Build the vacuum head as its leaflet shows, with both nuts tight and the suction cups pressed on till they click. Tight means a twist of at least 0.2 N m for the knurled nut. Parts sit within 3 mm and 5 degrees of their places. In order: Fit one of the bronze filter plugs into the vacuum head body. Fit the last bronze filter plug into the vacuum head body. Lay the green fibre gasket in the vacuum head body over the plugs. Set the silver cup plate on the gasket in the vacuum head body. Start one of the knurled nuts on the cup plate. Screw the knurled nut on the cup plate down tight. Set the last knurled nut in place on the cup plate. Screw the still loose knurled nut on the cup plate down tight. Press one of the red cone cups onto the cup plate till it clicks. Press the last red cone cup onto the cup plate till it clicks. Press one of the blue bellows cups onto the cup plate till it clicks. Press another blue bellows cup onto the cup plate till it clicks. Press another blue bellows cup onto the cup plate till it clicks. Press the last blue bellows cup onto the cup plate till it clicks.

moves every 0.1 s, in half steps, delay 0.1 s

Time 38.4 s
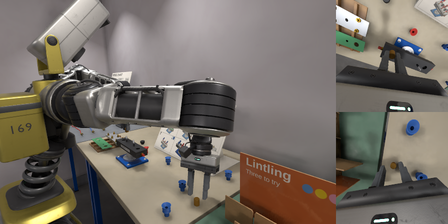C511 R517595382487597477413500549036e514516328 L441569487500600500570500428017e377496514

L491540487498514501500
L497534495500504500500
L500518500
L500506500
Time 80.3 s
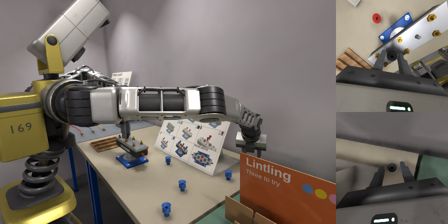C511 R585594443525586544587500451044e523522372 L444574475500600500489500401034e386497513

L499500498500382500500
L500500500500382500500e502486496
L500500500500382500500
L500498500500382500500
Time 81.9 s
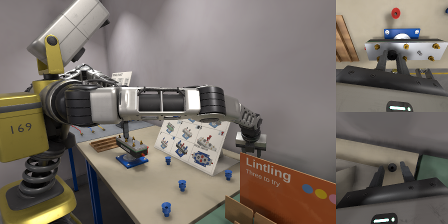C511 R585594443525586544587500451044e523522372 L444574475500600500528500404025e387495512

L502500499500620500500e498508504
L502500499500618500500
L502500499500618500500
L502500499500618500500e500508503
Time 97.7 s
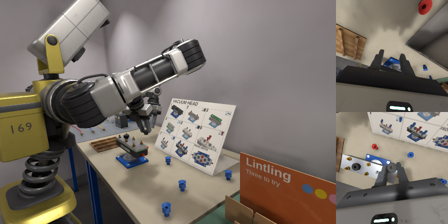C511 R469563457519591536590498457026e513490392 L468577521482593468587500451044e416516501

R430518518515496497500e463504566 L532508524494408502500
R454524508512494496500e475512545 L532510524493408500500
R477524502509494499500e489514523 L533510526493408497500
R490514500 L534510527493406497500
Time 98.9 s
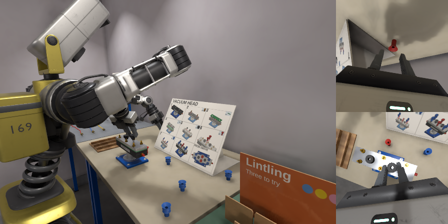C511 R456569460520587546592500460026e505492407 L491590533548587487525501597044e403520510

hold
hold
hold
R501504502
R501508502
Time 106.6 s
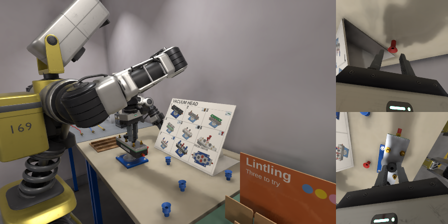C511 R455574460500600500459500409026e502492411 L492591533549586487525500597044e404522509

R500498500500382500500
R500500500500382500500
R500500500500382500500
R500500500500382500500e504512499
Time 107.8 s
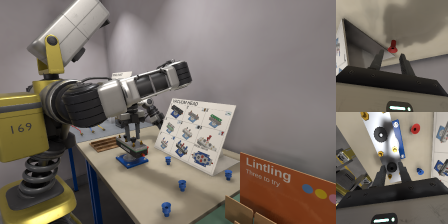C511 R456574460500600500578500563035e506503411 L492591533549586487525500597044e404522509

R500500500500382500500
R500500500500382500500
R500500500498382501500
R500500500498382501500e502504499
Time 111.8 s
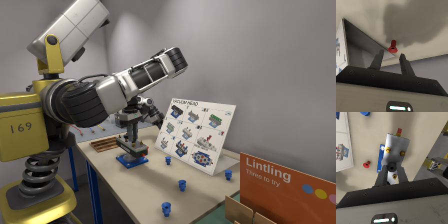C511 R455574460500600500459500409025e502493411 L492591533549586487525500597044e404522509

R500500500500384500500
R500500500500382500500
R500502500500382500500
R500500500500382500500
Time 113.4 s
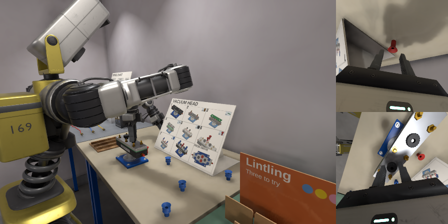C511 R456574460500600500499500600034e507506411 L492591533549586487525500597044e404522509

R500500500498382501500
R500500500500382500500
R500500500500382500500
R500500500500382500500
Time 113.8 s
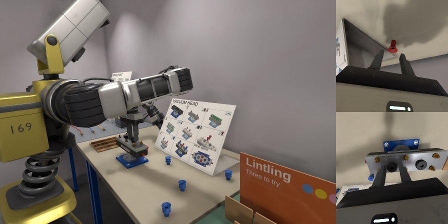C511 R455574460500600500421500562034e507508411 L492591534549586487525500597044e404522509

R500500500500382500500
R500500500500398500466
R500500500500480500500e498494501
R500500500500570500500
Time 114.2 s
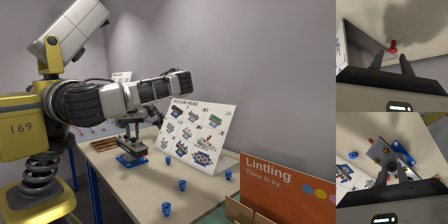C511 R455574460500600500400500492026e508510411 L492591533549586487525500597044e404522509

R500500500500610500500
R500500500500618500500
R500500500500620500500
R500500500500618500500
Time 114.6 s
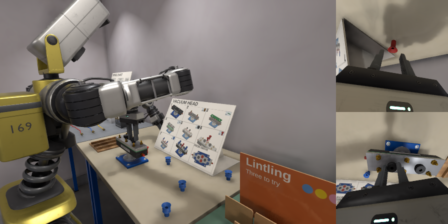C511 R456574460500600500425500566026e507508411 L492591533549586487525500597044e404522509

R500502500500618500500e497486500
R500502500500618500500
R500502500500618500500
R500502500500618500500
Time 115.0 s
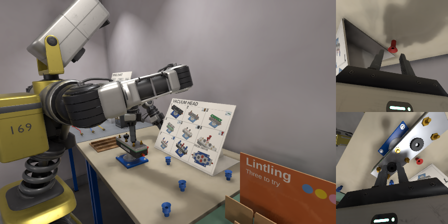C511 R456574460500600500505500600026e507506411 L492591533549586487525500597044e404522509

R500502500500618500500
R500502500500618500500
R500502500500618500500
R500502500500620500500e496482501
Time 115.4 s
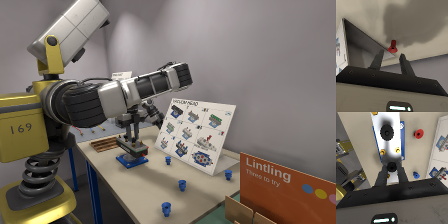C511 R456574460500600500581500559026e506504411 L492591533549586487525500597044e404522509

R500502500500620500500
R500502500500618500500
R500502500500618500500
R500502500500618500500
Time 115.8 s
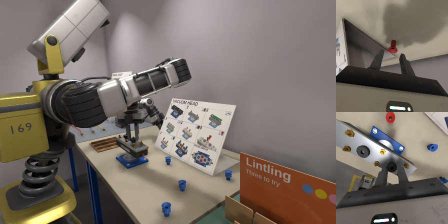C511 R455574460500600500596500473026e505501411 L492591533549586487525500597044e404522509

R500502500500618500500
R500502500500618500500e492484503
R500502500500618500500
R500502500500618500500
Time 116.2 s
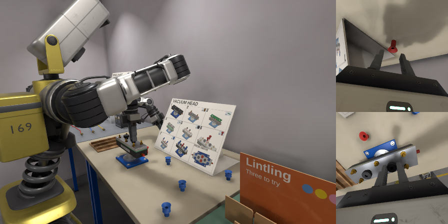C511 R455574460500600500539500408026e504498411 L492591533549586487525500597044e404522509

R500502500500618500500
R500502500500610500500e490480503
R500502500500570500500
hold
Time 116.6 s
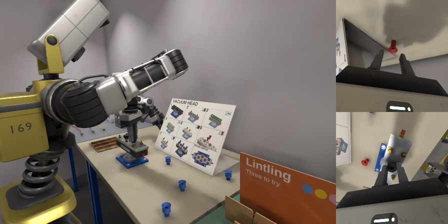C511 R455574460500600500459500409026e503494411 L492591533549586487525500597044e404522509

R500502500500504500500
hold
hold
R500502500500448500510
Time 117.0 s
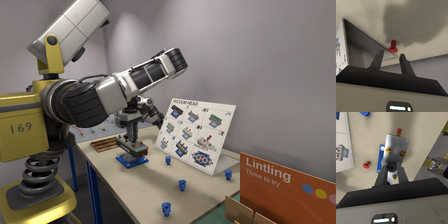C511 R455574460500600500454500411026e502493411 L492591533549586487525500597044e404522509

R500502500500398500509
R500500500500382500500
R501498502500382500500
R500500500500382500500
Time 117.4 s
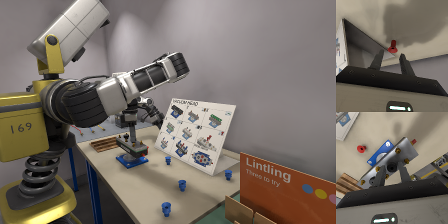C511 R455574460500600500523500403035e504496411 L492591533549586487525500597044e404522509

R500500500500382500500
R500500500500382500500
R500500500500382500500e503512500
R500500500501382502500
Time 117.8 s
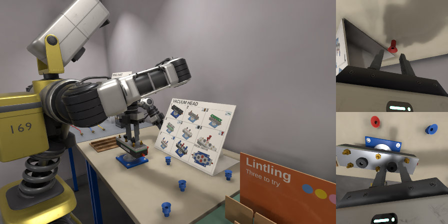C511 R455574460500600500590500457035e505501411 L492591533549586487525500597044e404522509

R500500500500382500500
R500500500500382500500
R498500501500382500500e501510502
R501500502500382500500
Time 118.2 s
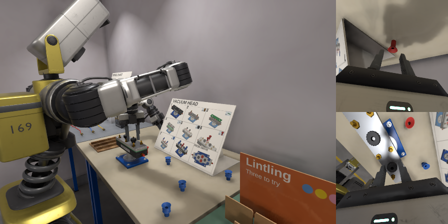C511 R455574460500600500590500544035e506503411 L492591533549586487525500597044e404522509

R500500500500380500500
R500500500500382500500
R500500500500382500500e502504499
R500500500500382500500
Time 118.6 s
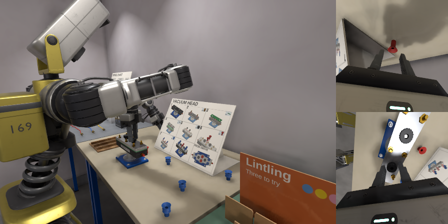C511 R455574460500600500521500598035e507506411 L492591534549586487525500597044e404522509

R500500500500382500500
R500502500500382500500
R500502500500382500500
R500500500500382500500
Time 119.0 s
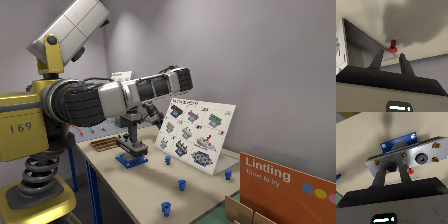C511 R455574460500600500437500578035e507508411 L492591533549586487525500597044e404522509

R500500500499382498500
R500500500499382498500e500498500
R500500500500398500465
R500500500500480500500
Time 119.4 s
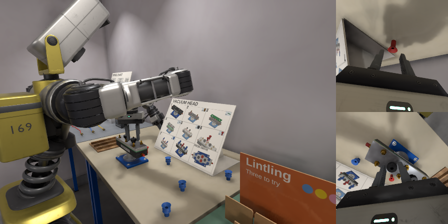C511 R456574460500600500400500501035e507509411 L492591533549586487525500597044e404522509

R500500500500570500500
R500500500500612500500
R500500500500618500500
R500500500500618500500
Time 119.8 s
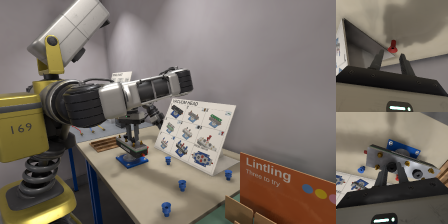C511 R456574460500600500412500548026e507509411 L492591534549586487525500597044e404522509

R500500500500618500500e497490502
R500500500500618500500
R500500500500618500500
R498500501500618500500
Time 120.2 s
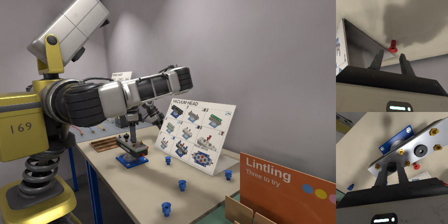C511 R456574460500600500483500598026e507507411 L492591533549586487525500597044e404521509

R498500501500618500500e497484500
R498500501500618500500
R498500501500620500500
R498500501500620500500
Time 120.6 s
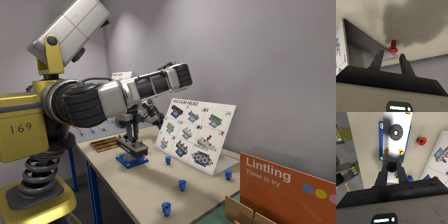C511 R456574460500600500566500575026e506504411 L492591533549586487525500597044e404522509

R498500501500618500500
R500500503500618500500
R500500503500618500500
R500500503500618500500e494482502
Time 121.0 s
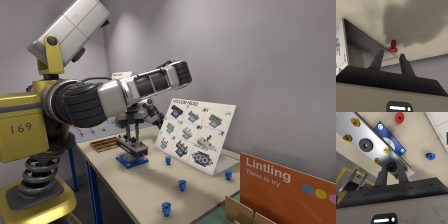C511 R455574460500600500600500495026e506503411 L492591533549586487525500597044e404522509

R501500502500618500500
R501500502500618500500
R501500502500618500500
R501500502500618500500
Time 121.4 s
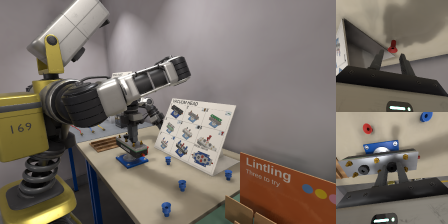C511 R455574460500600500559500419026e505499411 L492591533549586487525500597044e404522509

R501500502500618500500
R501500502500620500500
R501500502500612500500e490478503
R501500502500568500500
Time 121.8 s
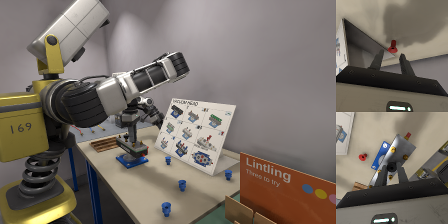C511 R455574460500600500474500404026e504496411 L492591533549586487525500597044e404522509

R500500500500524500500
hold
hold
R500500500500454500510 L500508500
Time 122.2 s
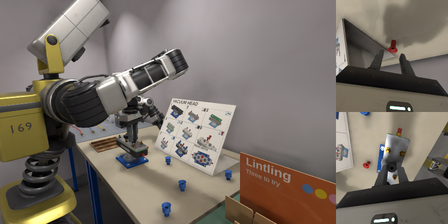C511 R455574460500600500455500411026e503494411 L492591533549586487525500597044e404522509

R500500500500408500508 L502518499
R501500502500392500500 L502528499
R500500500500390500500 L500532500
R500500500500390500500 L500522500
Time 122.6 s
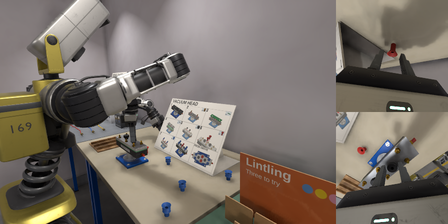C511 R456574460500600500518500402034e504497411 L492596533549587487525500597044e405524508

R500500500500390500500 L500508500
R500500500500392500500
R500500500500392500500
R500500500502392499500e502506499 L498500501
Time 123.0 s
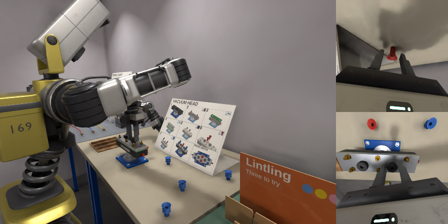C511 R455574460500600500585500447034e505501411 L492597533549586487525500597044e406526508

R500502500502390499500
R500500500500390500500
R500500500498392501500
R500500500500392500500
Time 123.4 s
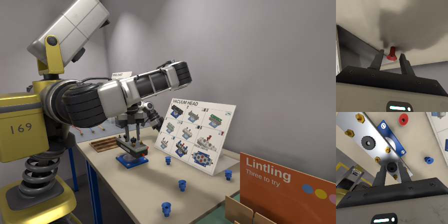C511 R455574460500600500596500526034e506503411 L492597533549586487525500597044e405526508

R500500500500392500500
R500500500500390500500e503502498
R500500500500390500500
R500500500500392500500
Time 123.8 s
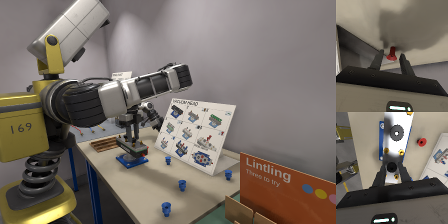C511 R456574460500600500546500589034e506505411 L492597533549586487525500597044e405526508

R500500500500392500500
R500500500500390500500
R500500500500390500500
R500500500500392500500
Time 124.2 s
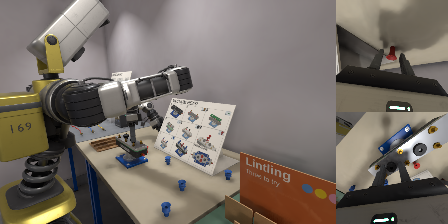C511 R455574460500600500465500594034e507507411 L492597533549586487525500597044e406526508

R500500500500392500500
R500500500500392500500e500502500
R500500500500406500466
R500500500500486500500
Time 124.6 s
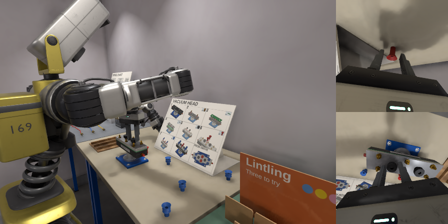C511 R456574460500600500408500540034e507509411 L492597533549586487525500597044e406526508

R500500500500570500500
R500502500500610500500
R500502500500616500500
R500502500500616500500e495488503
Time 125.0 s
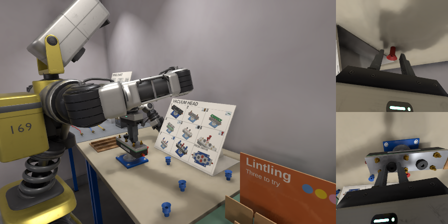C511 R456574460500600500439500579026e507508411 L492597533549586487525500597044e406526508

R498502501500618500500
R498502501500618500500
R498502501500616500500
R498502501500616500500
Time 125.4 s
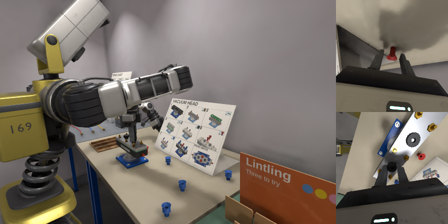C511 R456574460500600500522500597026e507506411 L492597533549586487525500597044e406526508

R498502501500616500500e497486500
R498502501500616500500
R498502501500618500500
R500502503500618500500
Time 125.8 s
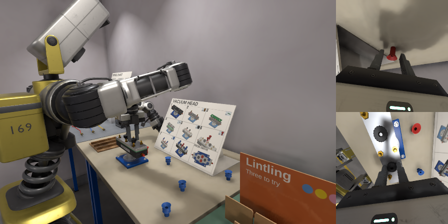C511 R456574460500600500589500545026e506504411 L492597533549586487525500597044e405526508

R500502503500616500500
R500502503500616500500
R500502503500616500500
R500502503500616500500e494482502
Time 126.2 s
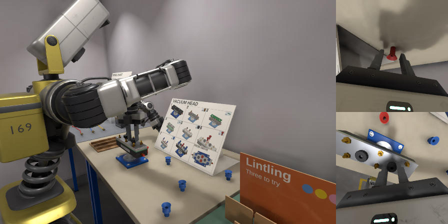C511 R455575460500600500591500459026e506502411 L492597533549586487525500597044e405526508

R501502502502618499500
R501502502502618499500
R501502502500616500500
R501502502500616500500
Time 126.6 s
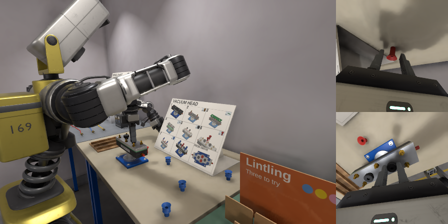C511 R455575460500600500526500403026e504498411 L492597533549586487525500597044e405526508

R501502502500612500500
R501502502500582500500
R500500500500546500500
R500500500500520500500
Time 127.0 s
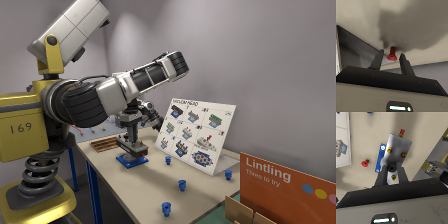C511 R455575460500600500459500409026e503496411 L492597533549586487525500597044e406526508

hold
hold
R500500500500502500510 L500500500500500500460
L500500500500500500460
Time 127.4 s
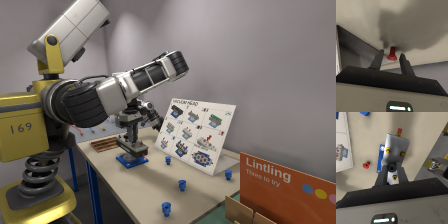C511 R455575460500600500455500411025e503495411 L492597533549586487525500597041e406526508

L500500500500500500474
hold
R500496500 L498496501
R503474498500496500500 L486476500500506500500
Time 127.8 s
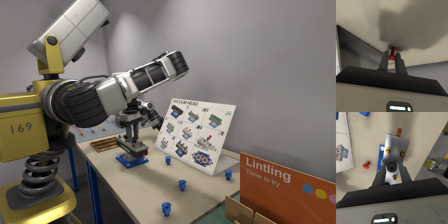C511 R455575460500600500454500411035e503495411 L492597533549586487525500597017e406526508

R511454492500490500500 L469452495500518500500
R533452474500476500500 L454436469500544500500e456456524
R558462454500460500509 L444434442500568500500e456460521
R578482437500446500500 L445444423500584500500e474474511
